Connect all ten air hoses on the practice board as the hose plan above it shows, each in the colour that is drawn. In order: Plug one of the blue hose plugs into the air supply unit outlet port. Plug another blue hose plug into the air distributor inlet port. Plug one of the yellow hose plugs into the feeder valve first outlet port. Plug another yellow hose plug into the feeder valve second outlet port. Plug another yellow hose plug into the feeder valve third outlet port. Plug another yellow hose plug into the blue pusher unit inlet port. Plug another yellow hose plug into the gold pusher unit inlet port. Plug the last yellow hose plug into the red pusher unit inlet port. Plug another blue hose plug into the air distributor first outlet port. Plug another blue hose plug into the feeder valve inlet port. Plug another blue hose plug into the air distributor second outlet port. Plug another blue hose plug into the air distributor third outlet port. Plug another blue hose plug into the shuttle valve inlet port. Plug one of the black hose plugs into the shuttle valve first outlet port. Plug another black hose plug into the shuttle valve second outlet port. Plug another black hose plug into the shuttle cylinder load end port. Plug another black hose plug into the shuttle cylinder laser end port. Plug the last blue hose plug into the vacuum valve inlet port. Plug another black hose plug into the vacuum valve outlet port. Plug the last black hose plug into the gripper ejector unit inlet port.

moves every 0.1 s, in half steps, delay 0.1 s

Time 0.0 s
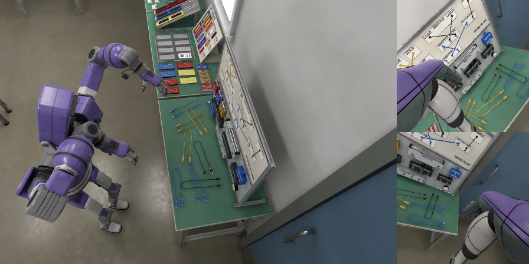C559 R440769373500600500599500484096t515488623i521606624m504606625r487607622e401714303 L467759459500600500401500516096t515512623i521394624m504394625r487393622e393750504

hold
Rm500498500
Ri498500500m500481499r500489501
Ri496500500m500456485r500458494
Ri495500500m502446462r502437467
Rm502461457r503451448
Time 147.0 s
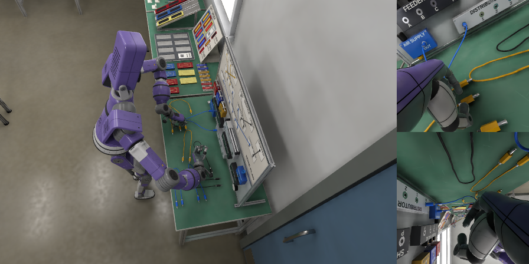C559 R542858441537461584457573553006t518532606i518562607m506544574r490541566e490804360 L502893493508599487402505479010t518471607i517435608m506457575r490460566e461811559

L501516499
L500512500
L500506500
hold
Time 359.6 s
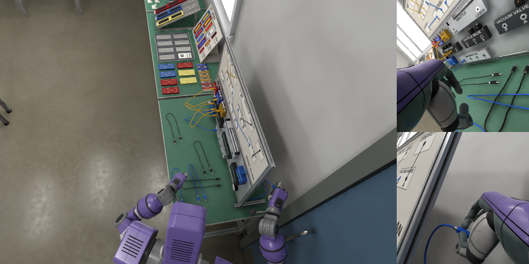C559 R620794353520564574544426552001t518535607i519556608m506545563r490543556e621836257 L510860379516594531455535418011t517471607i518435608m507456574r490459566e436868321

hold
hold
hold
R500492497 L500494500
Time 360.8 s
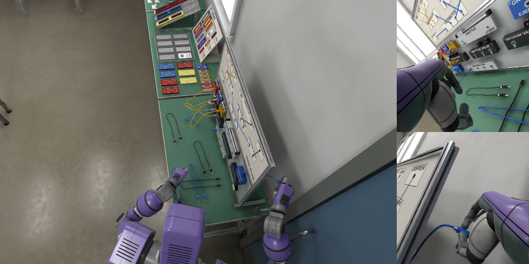C559 R619773351521562575542424551001t518535607i519556608m506545563r490543556e617821259 L510841380517593532455537418011t517471607i518435608m507456574r490459566e440853318

R500460500e480462495 L499460499e501454482
R501470501e477468495 L499468499e501454479
R503488506496500502500e473478491 L500486500497500500500e500460473
R503504508 L501504499496500502500
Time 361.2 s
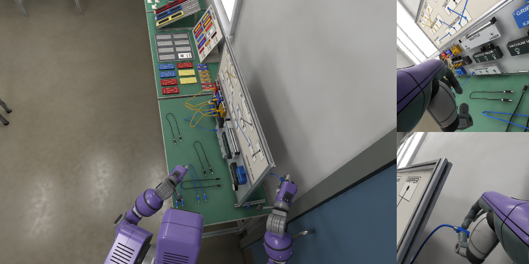C559 R619766351521563575542425551001t518535607i519556608m506545563r490543556e612814258 L510834380517593532455536418011t517471607i518435608m507456574r490459566e440843313

R500510506 L500510497
R500512503
hold
R500494497500500500500 L500494500500500500500
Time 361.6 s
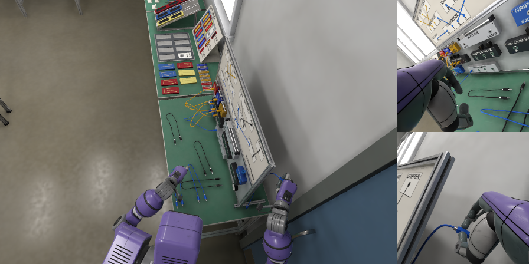C559 R620768352521564574542426552001t518535607i519556608m506545563r490543556e611814258 L510835379516594531455535418011t517471607i518435608m507456574r490459566e439843312

hold
hold
hold
hold
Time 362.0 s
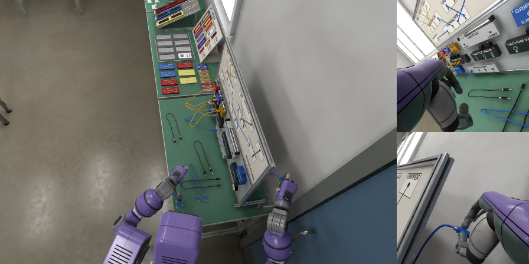C559 R620768352521564574542426552001t518535607i519556608m506545563r490543556e611814258 L510835379516594531455535418011t517471607i518435608m507456574r490459566e440843312

hold
hold
hold
hold
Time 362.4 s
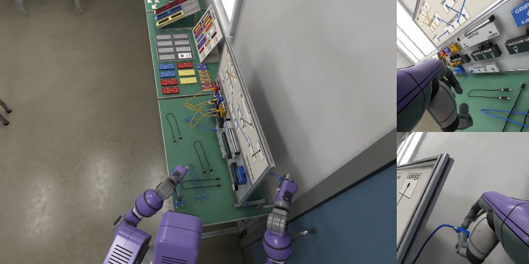C559 R620768352521564574542426552001t518535607i519556608m506545563r490543556e611814258 L510835379516594531455535418011t517471607i518435608m507456574r490459566e440843313

R500498500
hold
hold
hold
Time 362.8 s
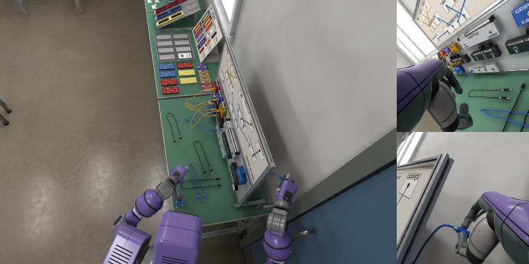C559 R620768352521564574542426552001t518535607i519556608m506545563r490543556e611814258 L510835379516594531455535418011t517471607i518435608m507456574r490459566e440843313

hold
hold
hold
hold
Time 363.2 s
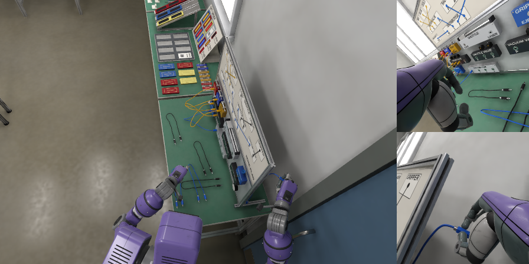C559 R620768352521564574542426552001t518535607i519556608m506545563r490543556e611814258 L510835379516594531455535418011t517471607i518435608m507456574r490459566e440843313

hold
hold
hold
hold
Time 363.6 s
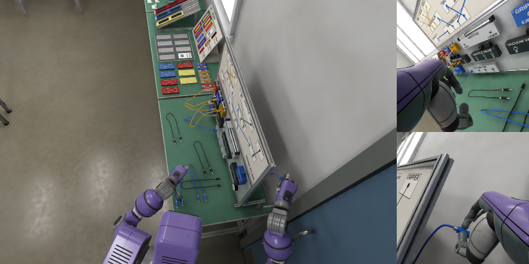C559 R620768352521564574542426552001t518535607i519556608m506545563r490543556e611814258 L510835379516594531455535418011t517471607i518435608m507456574r490459566e440843313

hold
hold
hold
hold
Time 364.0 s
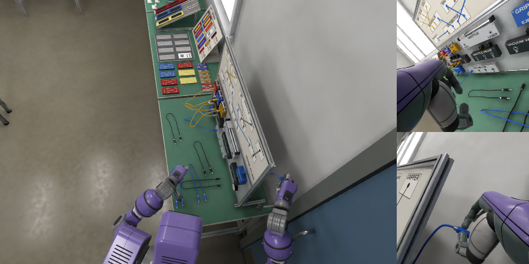C559 R620768352521564574542426552001t518535607i519556608m506545563r490543556e611814258 L510835379516594531455535418011t517471607i518435608m507456574r490459566e440843313

hold
hold
hold
hold
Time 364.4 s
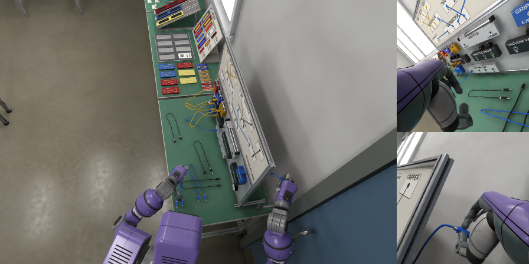C559 R620768352521564574542426552001t518535607i519556608m506545563r490543556e611814258 L510835379516594531455535418011t517471607i518435608m507456574r490459566e440843313

hold
hold
hold
hold
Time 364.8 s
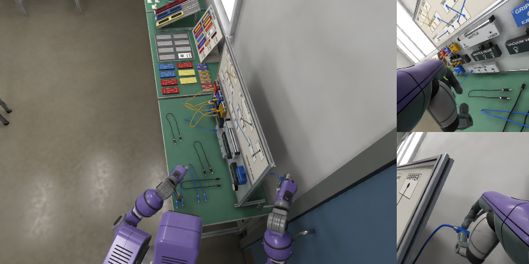C559 R620768352521564574542426552001t518535607i519556608m506545563r490543556e611814258 L510835379516594531455535418011t517471607i518435608m507456574r490459566e440843313

hold
hold
hold
R500498492
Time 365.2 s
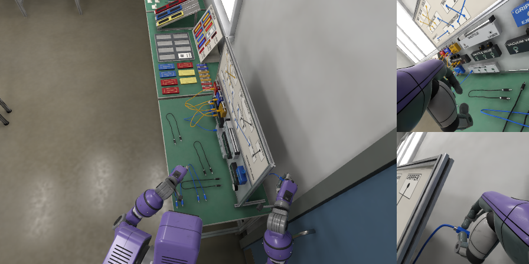C559 R620768352521564574542426552001t518535607i519556608m506545563r490543556e611814258 L510835379516594531455535418011t517471607i518435608m507456574r490459566e440843313

R498496482
R494494471
R493494464
R495494461
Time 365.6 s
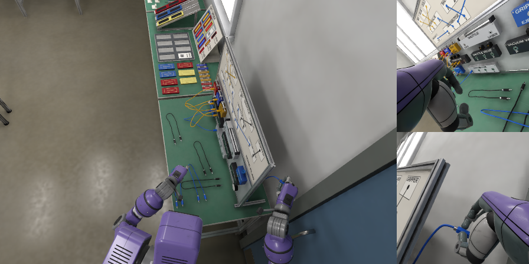C559 R619767347521564574542426552001t518535607i519556608m506545563r490543556e612814255 L510835379516594531455535418011t517471607i518435608m507456574r490459566e440843313

R495494461
R490494464499498501500
R482494470496494502500
R475496477494492503500
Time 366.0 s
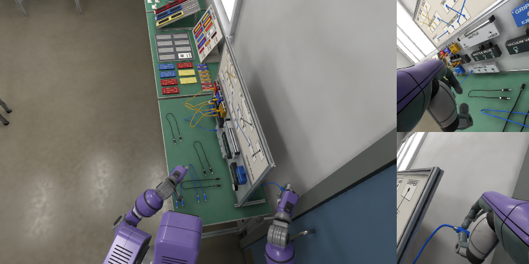C559 R616765338519565574542427554001t518535607i519556608m506545563r490543556e614813248 L510835379516594531455535418011t517471607i518435608m507456574r490459566e440843313

R468498482493490505500
R465500484492488503500
R467498486492488503500
R464498494490488505500
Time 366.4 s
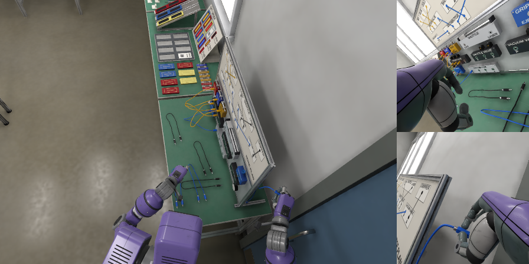C559 R610765335512568572539430560001t518535607i519556608m506545563r490543556e615812247 L510835379516594531455535418011t517471607i518435608m507456574r490459566e440843313

R465498503490488505500
R465498506490488505500
R463500504490488505500
R462502506490490505500
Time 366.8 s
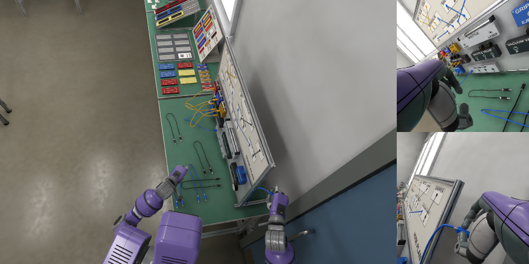C559 R601765335503574567535437569001t518535607i519556608m506545563r490543556e616807251 L510835379516594531455535418011t517471607i518435608m507456574r490459566e440843313

R462502509493492505500
R462502514494492503500
R463504517494494503500
R464504519494494503500
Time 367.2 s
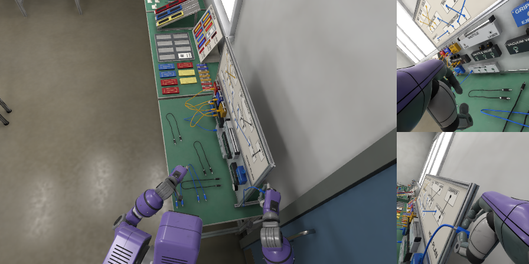C559 R593766337498577563533441573001t518535607i519556608m506545563r490543556e616805256 L510835379516594531455535418011t517471607i518435608m507456574r490459566e440843313

R465506517496494502500
R465506517496496502500
R468504514496496502500
R476504511
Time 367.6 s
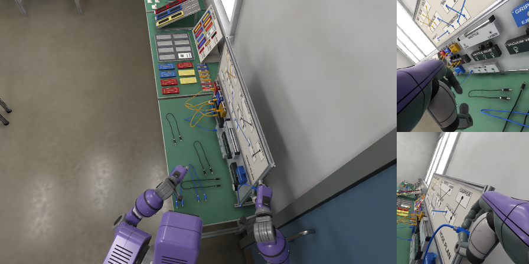C559 R585767341495579561531444577001t518535607i519556608m506545563r490543556e615804263 L510835379516594531455535418011t517471607i518435608m507456574r490459566e440843313

R486504509
L500500500
hold
hold
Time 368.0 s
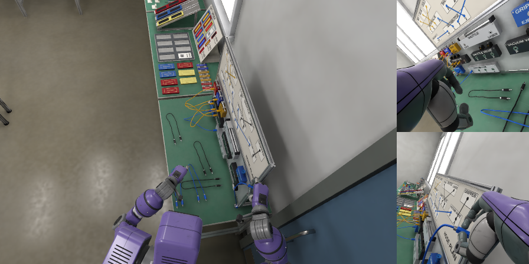C559 R583768343494580560531444577001t518535607i519556608m506545563r490543556e614803266 L510835379516594531455535418011t517471607i518435608m507456574r490459566e440843313

hold
hold
hold
hold
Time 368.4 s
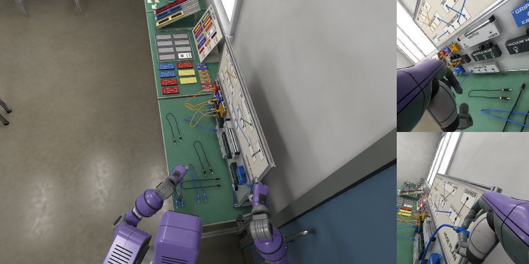C559 R583768343494580560531444577001t518535607i519556608m506545563r490543556e614803266 L510835379516594531455535418011t517471607i518435608m507456574r490459566e440843313

R500500500499500499500
hold
hold
hold
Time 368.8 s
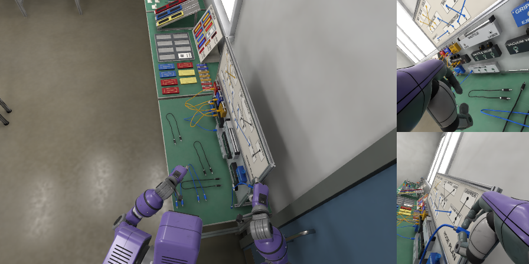C559 R583768343494580559530445578001t518535607i519556608m506545563r490543556e614803266 L510835379516594531455535418011t517471607i518435608m507456574r490459566e440843313

hold
hold
hold
hold
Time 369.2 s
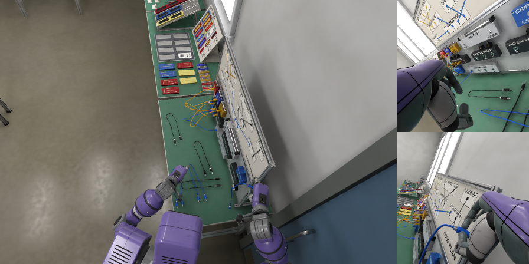C559 R583768342494580559530445578001t518535607i519556608m506545563r490543556e614803266 L510835379516594531455535418011t517471607i518435608m507456574r490459566e440843313

hold
hold
hold
hold
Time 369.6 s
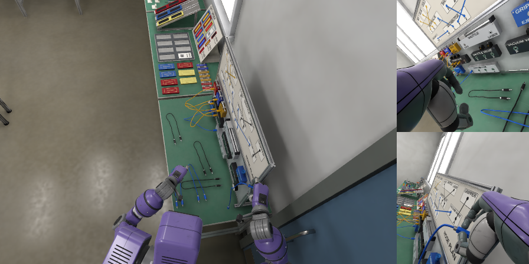C559 R583768342494580559530445578001t518535607i519556608m506545563r490543556e614803266 L510835379516594531455535418011t517471607i518435608m507456574r490459566e440843313

hold
hold
hold
hold
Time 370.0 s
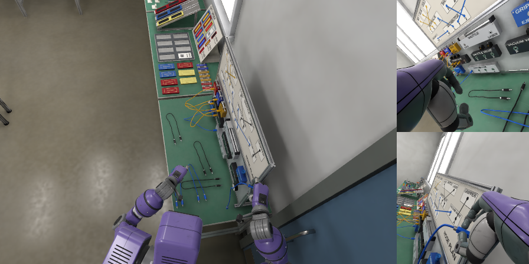C559 R583768342494580559530445578001t518535607i519556608m506545563r490543556e614803266 L510835379516594531455535418011t517471607i518435608m507456574r490459566e440843313

hold
hold
hold
hold
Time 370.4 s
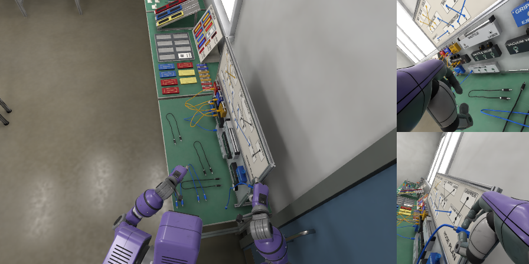C559 R583768342494580559530445578001t518535607i519556608m506545563r490543556e614803266 L510835379516594531455535418011t517471607i518435608m507456574r490459566e440843313

hold
hold
hold
hold
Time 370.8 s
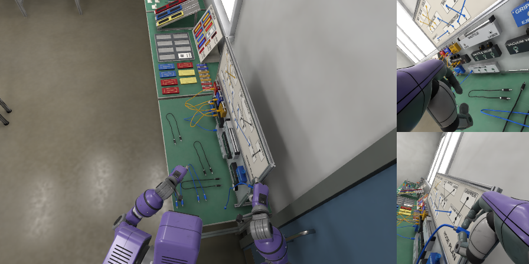C559 R583768342494580559530445578001t518535607i519556608m506545563r490543556e614803266 L510835379516594531455535418011t517471607i518435608m507456574r490459566e440843313

hold
hold
hold
hold
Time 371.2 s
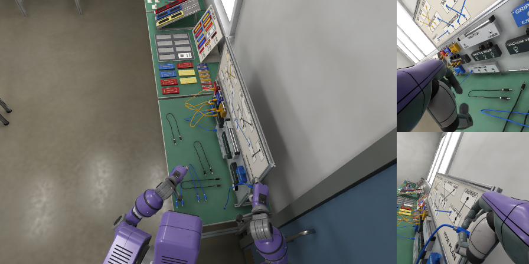C559 R583768342494580559530445578001t518535607i519556608m506545563r490543556e614803266 L510835379516594531455535418011t517471607i518435608m507456574r490459566e440843313

hold
hold
hold
hold
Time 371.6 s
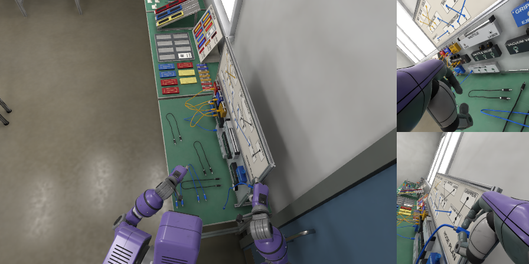C559 R583768342494580559530445578001t518535607i519556608m506545563r490543556e614803266 L510835379516594531455535418011t517471607i518435608m507456574r490459566e440843313

hold
hold
hold
hold
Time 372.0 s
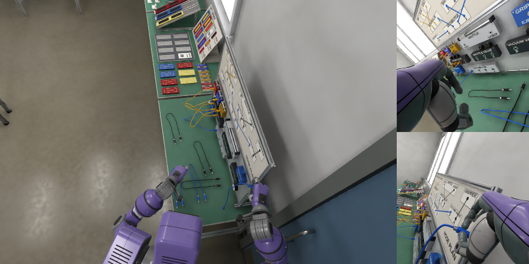C559 R583768342494580559530445578001t518535607i519556608m506545563r490543556e614803266 L510835379516594531455535418011t517471607i518435608m507456574r490459566e440843313

hold
hold
hold
hold
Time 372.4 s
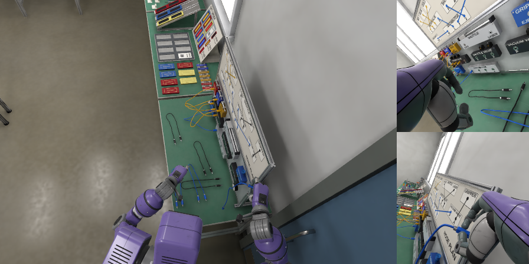C559 R583768342494580559530445578001t518535607i519556608m506545563r490543556e614803266 L510835379516594531455535418011t517471607i518435608m507456574r490459566e440843313

hold
hold
hold
R497514500 L487498502
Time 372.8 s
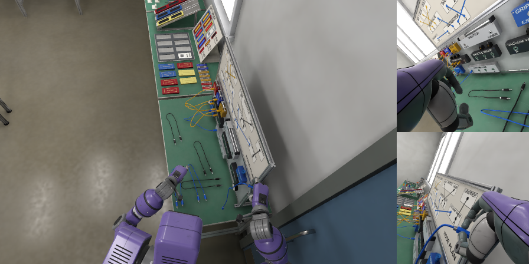C559 R583768342494580559530445578001t518535607i519556608m506545563r490543556e614803266 L510835379516594531455535418011t517471607i518435608m507456574r490459566e440843313

R496532502 L472498504
R496548502 L455498505
R496558504 L444496505
R495558512500500503500 L441494505
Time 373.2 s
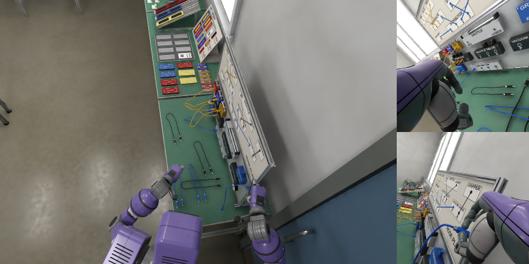C559 R582776343494580559530445578001t518535607i519556608m506545563r490543556e613808263 L503835380516594531455535418011t517471607i518435608m507456574r490459566e435842311

R491558519499502504500 L439494507
R489554530497504503500 L438496508
R486550542497504503500 L438496508
R485548546497504503500 L440494510
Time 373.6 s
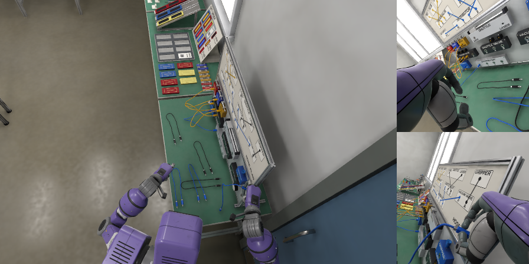C559 R580788348494581559533446578001t518535607i519556608m506545563r490543556e610816260 L490834381516594531455535418011t517471607i518435608m507456574r490459566e424839308

R484546545499506504500 L441496508
R485544543499506504500 L439496507
R485546543497504506500 L438494505
R482546540497506506500 L438494505
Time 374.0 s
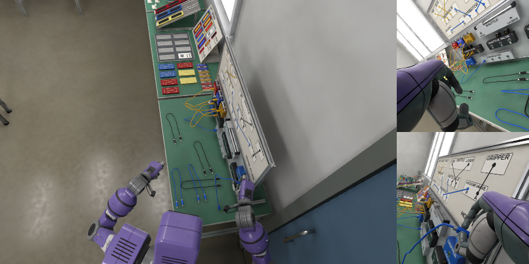C559 R577798358493582557537449577001t518535607i519556608m506545563r490543556e603822264 L476832383516594531455535418011t517471607i518435608m507456574r490459566e414835303

R476544535497506506500 L444496505
R470544535497506506500 L458496505
R469542537497508506500 L475498504
R470542535497508506500 L489500503
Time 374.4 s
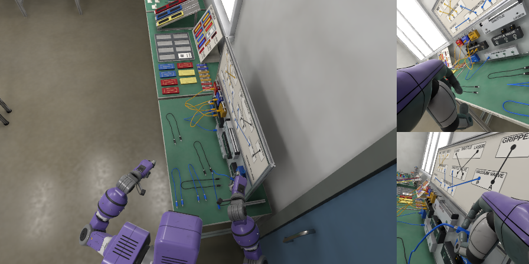C559 R570809367492583556544453576001t518535607i519556608m506545563r490543556e594828270 L465831384516594531455535418011t517471607i518435608m507456574r490459566e406831298

R470544532497508506500 L496500502
R469546531496508507500
R467548530496508507500
R464548521496508507500
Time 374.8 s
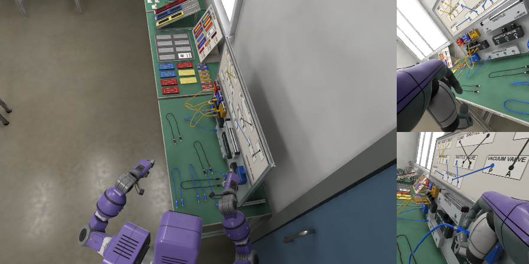C559 R564818373491584554550457575001t518535607i519556608m506545563r490543556e588831274 L465831384516594531455535418011t517471607i518435608m507456574r490459566e406831298

R461546513496508507500
R456544503496510510500
R450544498496510510500
R453544495495510509500e476506500
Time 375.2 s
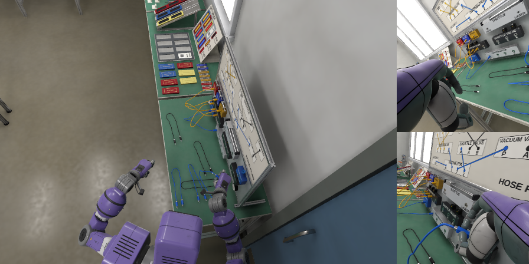C559 R555828375489585552558463573001t518535607i519556608m506545563r490543556e578836276 L465831384516594531455535418011t517471607i518435608m507456574r490459566e406831298

R456546495495510509500e487500502
R459546492495510509500e492498503
R458552489493510510500e486506501
R464544483496510510500
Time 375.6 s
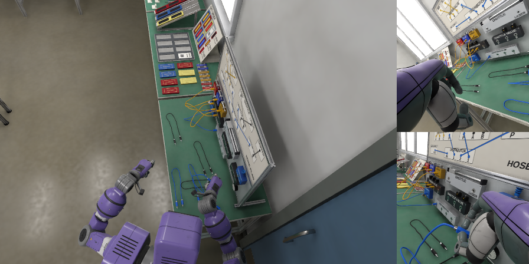C559 R545838374487586549566470569001t518535607i519556608m506545563r490543556e574838276 L465831384516594531455535418011t517471607i518435608m507456574r490459566e406830298

R468546473495510512500
R473546467495510509500
R476546464495510509500e482522472
R477548463495510509500
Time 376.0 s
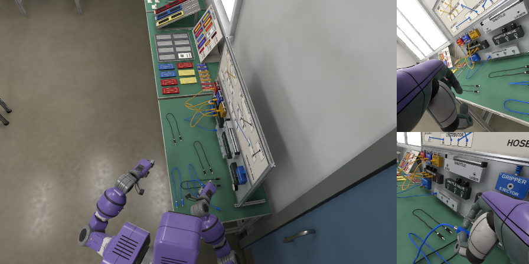C559 R538850367484587547574478564001t518535607i519556608m506545563r490543556e568843270 L465831384516594531455535418011t517471607i518435608m507456574r490459566e406830298

R476548461495510509500
R476544461495510509500
R477544460495510509500
R481548461496508507500e489516465
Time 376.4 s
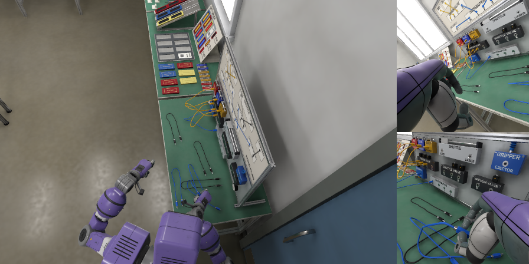C559 R533859359482587545579485560001t518535607i519556608m506545563r490543556e564846265 L465831384516594531455535418011t517471607i518435608m507456574r490459566e406830298

R486550462496508507500
R493552464496508507500
R494550465496506507500
R494552465496506507500
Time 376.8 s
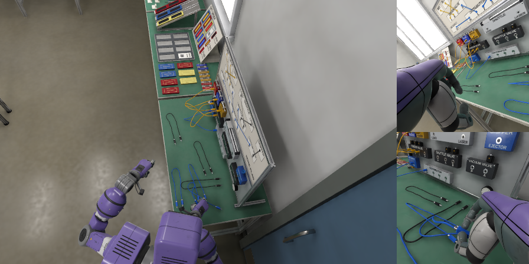C559 R530871350479587544583492555001t518535607i519556608m506545563r490543556e561850254 L465831384516594531455535418011t517471607i518435608m507456574r490459566e406830298

R494554465496508507500e497506465
R493558469497508506500
R492558476497506506500
R494562480496504504500
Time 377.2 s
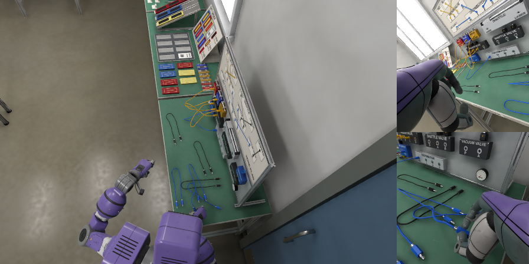C559 R529884343477587543586498550001t518535607i519556608m506545563r490543556e560852247 L465831384516594531455535418011t517471607i518435608m507456574r490459566e406830298

R497560486497504503500
R498548490e497502492
R498528496500502503500
R500514497
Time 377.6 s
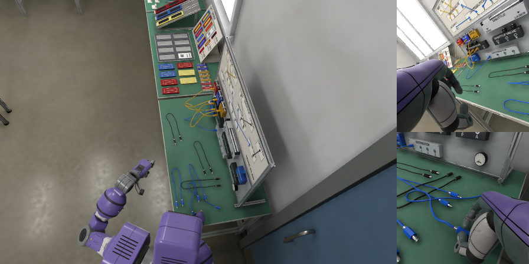C559 R528893341477588542587499549001t518535607i519556608m506545563r490543556e558852245 L465831384516594531455535418011t517471607i518435608m507456574r490459566e406830298

hold
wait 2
Rt501503499i501497499
Rt500501500i500499500
Rt500499500i500501500
